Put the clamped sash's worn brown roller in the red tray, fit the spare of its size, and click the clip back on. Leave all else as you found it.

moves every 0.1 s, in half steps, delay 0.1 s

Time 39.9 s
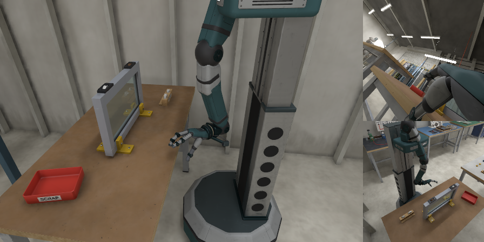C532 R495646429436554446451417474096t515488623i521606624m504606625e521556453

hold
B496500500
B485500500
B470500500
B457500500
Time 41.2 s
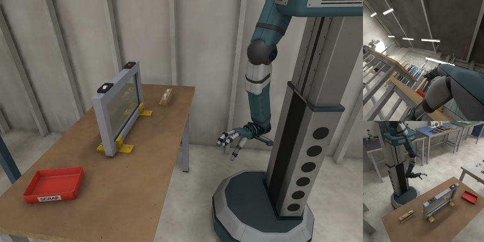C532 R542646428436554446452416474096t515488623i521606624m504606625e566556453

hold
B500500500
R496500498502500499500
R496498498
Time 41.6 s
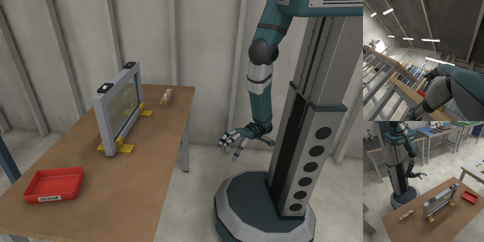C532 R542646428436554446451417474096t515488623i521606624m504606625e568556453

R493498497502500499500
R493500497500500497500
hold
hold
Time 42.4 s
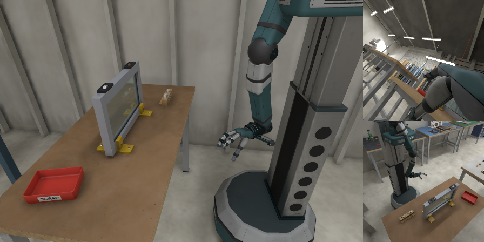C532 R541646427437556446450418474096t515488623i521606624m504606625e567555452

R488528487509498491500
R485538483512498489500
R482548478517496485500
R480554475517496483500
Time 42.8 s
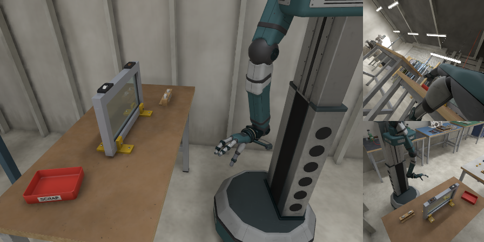C532 R539654424441564450445423467096t515488623i521606624m504606625e567556451

R481554474519496482500
R484552477519496482500
R485544479518496484500
R490534483515496487500
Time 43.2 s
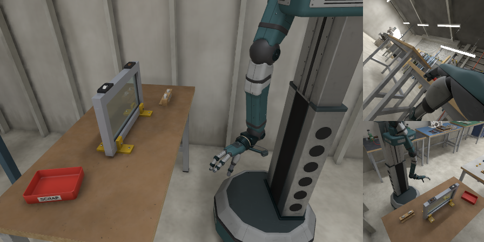C532 R535665420450575457438435457096t515488623i521606624m504606625e568556451

R493524487510498490500
R495518494507498493500
R498510497505500496500
hold
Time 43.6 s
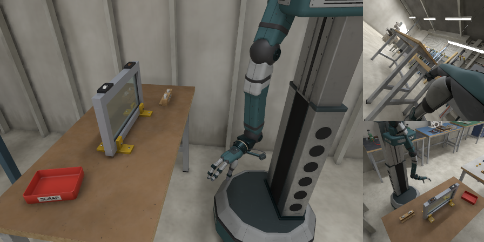C532 R534671417457583463434444450096t515488623i521606624m504606625e568556450

hold
hold
R500500500500500500500
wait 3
R500498500
hold
R500498500
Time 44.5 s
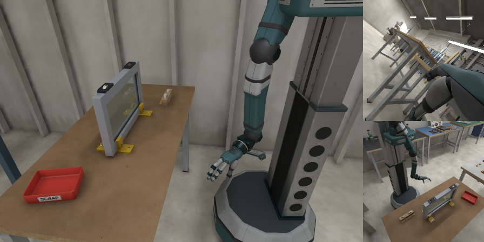C532 R534671417458583463434444450096t515488623i521606624m504606625e568555450

hold
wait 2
R509502499500498500500
R500500500500500500500
hold
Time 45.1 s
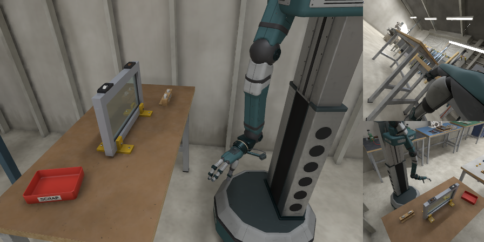C532 R535671417458583463434444449096t515488623i521606624m504606625e568555450

hold
hold
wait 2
R504500499
R506502498500498500500
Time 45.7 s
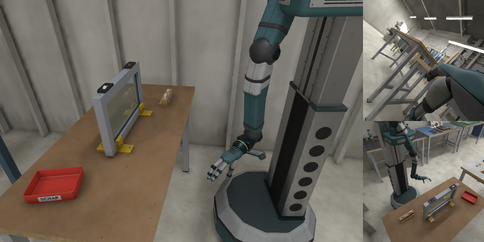C532 R534671417458583463434444450096t515488623i521606624m504606625e568555450

hold
R502500499
hold
hold
R506494491496498498500
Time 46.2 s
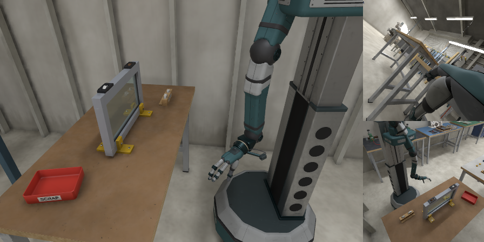C532 R535671416458583463435444449096t515488623i521606624m504606625e568555450

R512490482492496499500
R518484470486494498500
R523480461482492496500
R528474450477490492500
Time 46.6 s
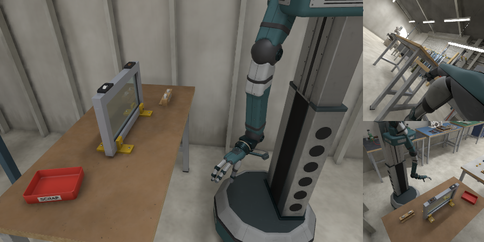C532 R537668411461580455435441451096t515488623i521606624m504606625e569555448

R531472443473488487500
R528472443471490484500
R525472445473492483500
R521474448473492480500
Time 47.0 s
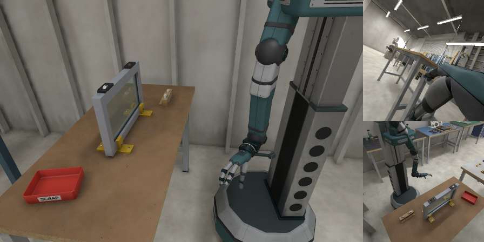C532 R543662399472573438433439458096t515488623i521606624m504606625e571554443

R521476450475494479500
R518474453475494479500
R517474455475494479500
R516474457476496478500
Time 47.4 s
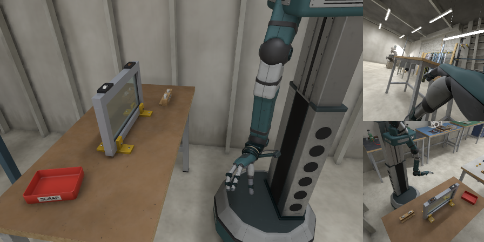C532 R547657390484565426426442465096t515488623i521606624m504606625e573553439

R514474458476496478500
R514472458476494478500
R516472457478494476500
R516472454477494475500
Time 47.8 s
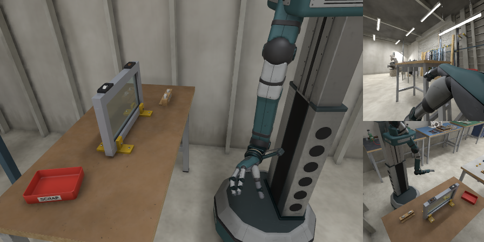C532 R551651380497552415418450472096t515488623i521606624m504606625e575552436

R517472455478494474500
R518470457480492475500
R520470456480492475500
R520472453481492474500
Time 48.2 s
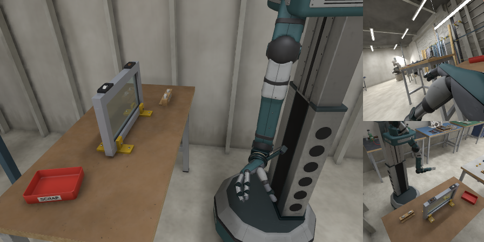C532 R555643369512535407410464475096t515488623i521606624m504606625e576550432

R522474452483490473500
R522472452483490473500
R524472451484490475500
R524474451486490473500
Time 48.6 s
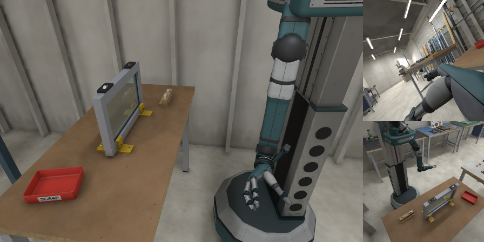C532 R560637358523519405406479473096t515488623i521606624m504606625e579548428

R523474454487490472500
R521476458488492474500
R519478464490492480500
R516484474494494485500
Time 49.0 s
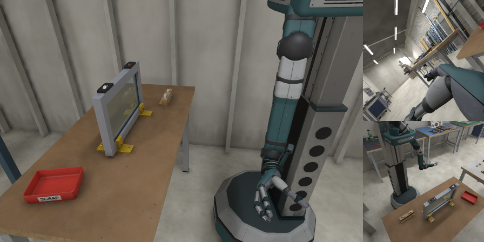C532 R565631349532505405405495468096t515488623i521606624m504606625e581547425

R509490481497496490500
R505494489498498494500
hold
hold
